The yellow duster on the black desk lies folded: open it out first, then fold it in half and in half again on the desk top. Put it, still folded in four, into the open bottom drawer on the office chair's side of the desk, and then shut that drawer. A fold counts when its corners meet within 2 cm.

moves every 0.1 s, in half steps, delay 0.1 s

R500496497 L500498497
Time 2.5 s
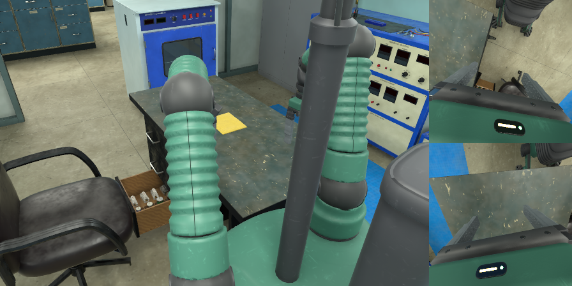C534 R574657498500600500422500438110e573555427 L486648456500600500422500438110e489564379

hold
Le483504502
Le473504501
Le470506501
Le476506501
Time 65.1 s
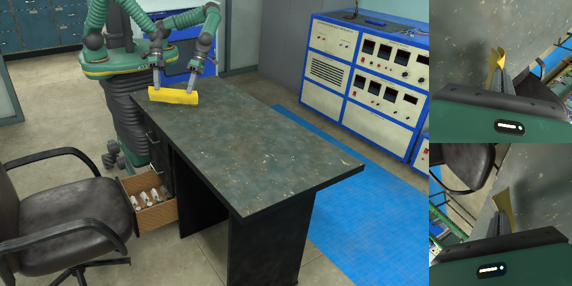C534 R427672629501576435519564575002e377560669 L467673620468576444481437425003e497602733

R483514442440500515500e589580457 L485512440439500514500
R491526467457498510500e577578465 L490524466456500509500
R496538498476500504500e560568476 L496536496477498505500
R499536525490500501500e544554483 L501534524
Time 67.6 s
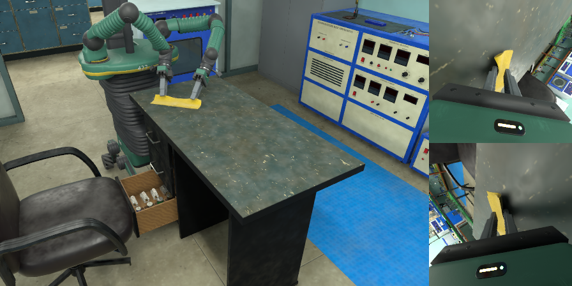C534 R432688649499567426517573566017e397584659 L472688639466567434484427434019e499615758

R506456536541500488500e427442461 L506456536543502490500e487410463
R497448514557502484500e381426436 L500446517555496489500
R479446487567506480500e342420438 L490444501557488490500
R461456465566510476500e326426456 L480452491550478497500
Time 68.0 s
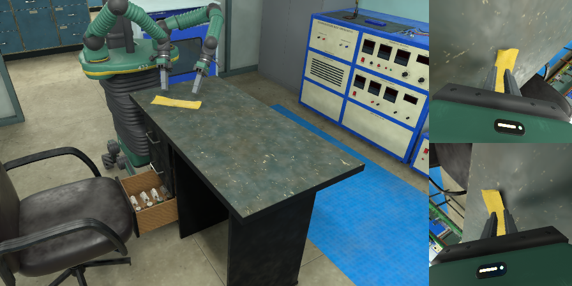C534 R433679654505587451523547585017e375569650 L474680645472586457481451415019e494594746

R445476448559518472500 L473470489531462506500
R432494437553524472500 L469490491515448510500
R427500432552526473500e330530438 L470500492510444513500
R428500430552526473500e324566428 L469500491508442514500
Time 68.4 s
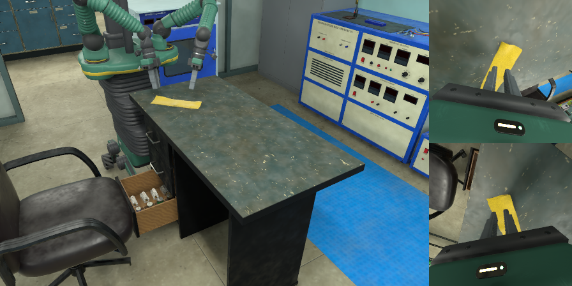C534 R421676643519597487540504592017e340565641 L468675643478592468510470405019e488583737

R430500432552526470500e321600433 L465498489508438514500
R435502438553526469500 L462498489510434516500
R442504445552528470500 L461500491511432517500
R449506449553528472500 L461500491511430517500
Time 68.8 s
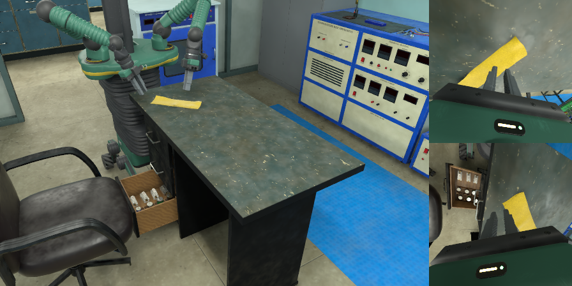C534 R408676630540590517552462577017e305588630 L461676640483592465554480419019e479572731

R452506452552526473500 L462500492511428517500
R452504452552526473500 L463500491511428517500
R452504449552526473500e439624517 L462500492511428517500
R461502459542522477500e460602516 L469498494508440514500
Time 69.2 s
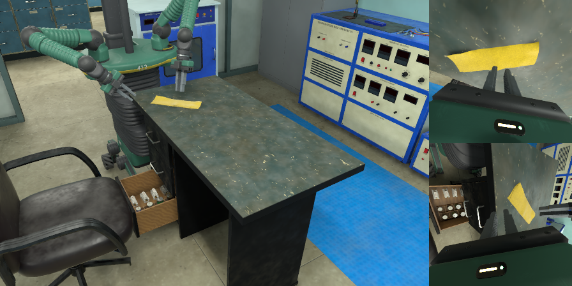C534 R397677619562569538553428545017e288615632 L453676638490593466590494456019e464563722

R481500480522512488500e480554511 L484498498504468507500
Re500514500
R504496504500500500500 L504498504e506504500
Le506502497
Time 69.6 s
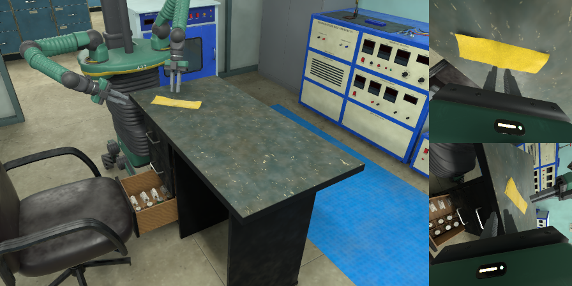C534 R393678614571557542549418530017e285622634 L450677637492594467597499476019e461562720

hold
hold
hold
hold
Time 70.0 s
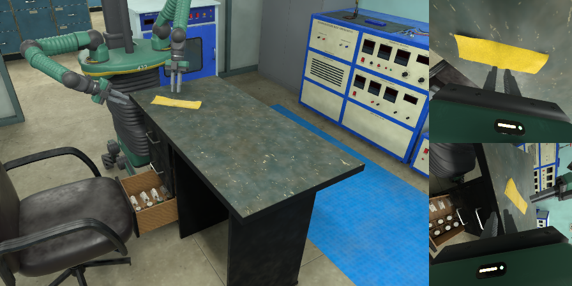C534 R393678615571557542549418529017e285621634 L450677637492594467597499475019e461562720

R503496503 L503498503
hold
hold
L500498503
hold
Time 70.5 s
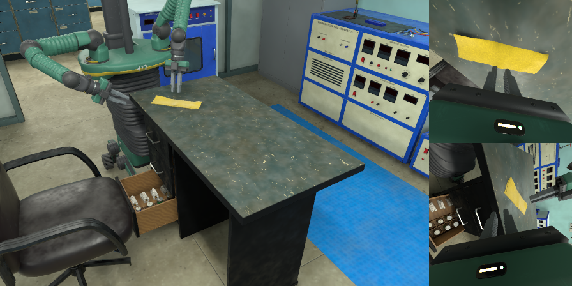C534 R393678615571557542549418530017e285621634 L450677637492594467597499475019e461562720

L500500503500500500540
L500516506500500500540
L500536508500500503540
L501544510500500503526
L503540509
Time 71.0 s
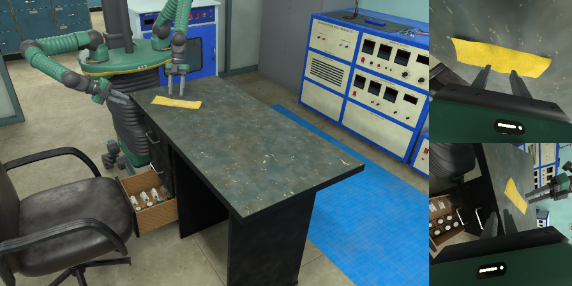C534 R393678615571557542549418530017e285621634 L450683638491594467597501475060e463564717

L500532506
L498526504
L500524503
L500522503500496500500
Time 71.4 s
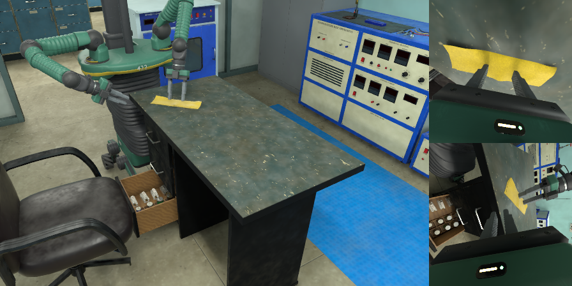C534 R393678615571557542549418530017e285621634 L450690639491594467597501475060e463567712

L484514501503480500500
L466506499506460500500
L455506496507450502500
L452506496507448502500
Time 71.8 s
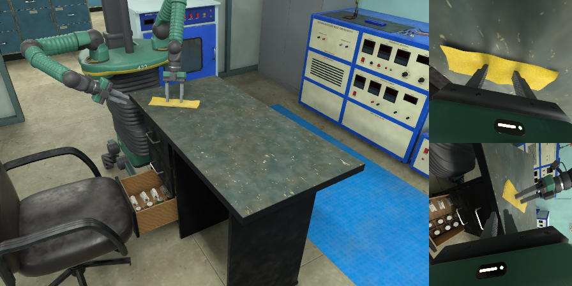C534 R393678615571557542549418530017e286621634 L445691638499595468600501498061e449563705

L451504497506446503500
L452504499506446503500
L452504499506446503500
L453502497506448503500
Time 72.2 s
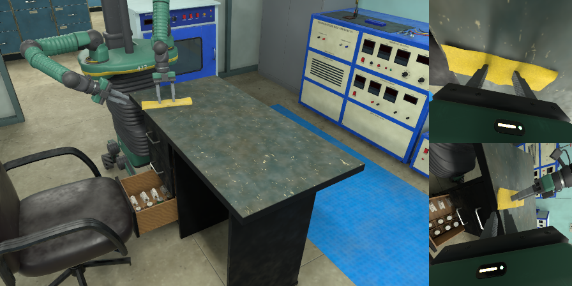C534 R393678615571557542549418530017e286621634 L436691637510596473593501536060e429561699

L501498501500500500500
hold
hold
hold
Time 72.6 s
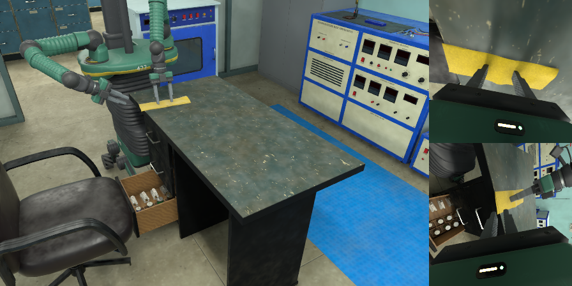C534 R394678615571557542549418530017e286621634 L436691637510596473593500536060e429561699

hold
hold
Le510502499
Le524504499
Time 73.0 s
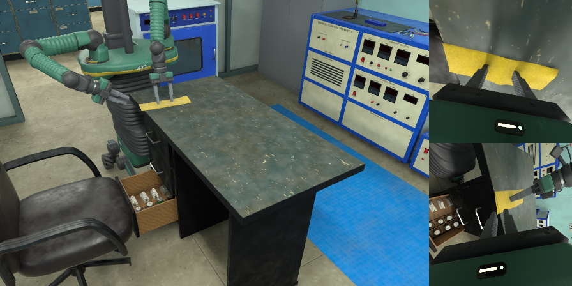C534 R393678615571557542549418530017e286621634 L436691637510596473593500536060e430561699

Le534504501
Le540506501
Le545508501
L500498503e549512503
